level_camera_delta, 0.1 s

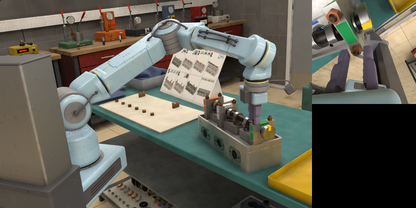R 259 366 878, 0 100 0, 17 0 -98, 23. Base. Camera 535, -3 32 95, 100 9 0

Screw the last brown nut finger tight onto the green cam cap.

R506500503500444500500 B500500500
